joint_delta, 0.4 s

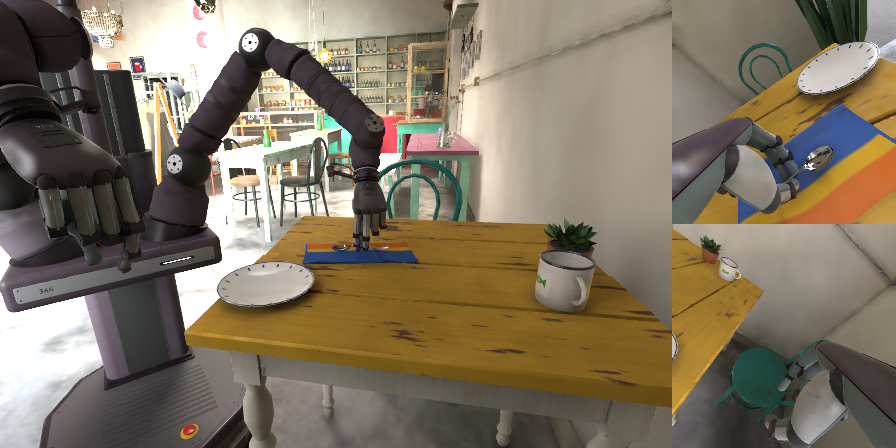R joints -45 33 -26 88 4 34 -14, 650 -4 192, 0 0 -100, 84 54 0, 19, tips 15 17 139, 15 67 140, 6 35 80, -9 32 70, -22 32 63. L joints 38 15 -3 102 32 45 -100, 442 495 23, 0 0 -100, -84 54 0, 2, tips 16 -32 140, 24 -49 141, 7 -49 142, -9 -34 63, -22 -34 57. Torso joints 389. Camera 1097 19 343, -81 50 -31, 53 84 -3

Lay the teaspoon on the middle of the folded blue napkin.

R500499500499500502501499t500499500i500501500m500500500r500500500l500500499 L478505470500513503485498t501494498i500502499m500503498r500500500l500500500 T499
